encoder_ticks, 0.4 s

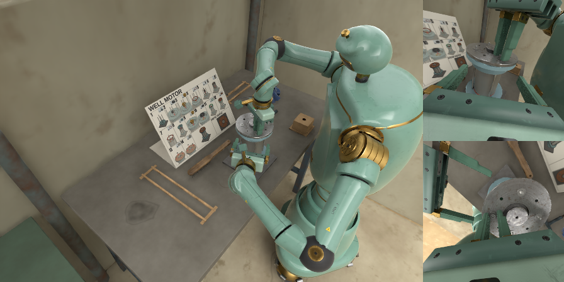R joints 113 1 -87 94 -114 113 21, 395 72 237, 0 -1 -100, 58 -81 1, 17. L joints 36 58 -36 117 152 -61 122, 407 119 200, -3 -99 -14, -100 3 0, 108. Torso joints 278. Base. Camera 374 871 952, 18 -69 -70, -97 -24 -1
3334,2055,1057,3117,753,3334,2291,17,2459,2709,1636,3376,3783,1352,3435,108,278,0,0,2048

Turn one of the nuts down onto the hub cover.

3378,2056,1012,3119,829,3265,1717,17,2458,2709,1636,3375,3783,1351,3434,108,278,0,0,2048
